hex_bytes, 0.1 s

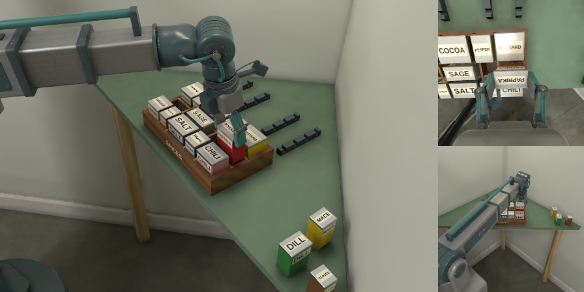R 25 592 715, 14 98 10, 58 0 -81, 59. Camera 711, 0 66 75, 100 0 0

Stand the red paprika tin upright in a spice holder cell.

7F87FD8138008008007B5
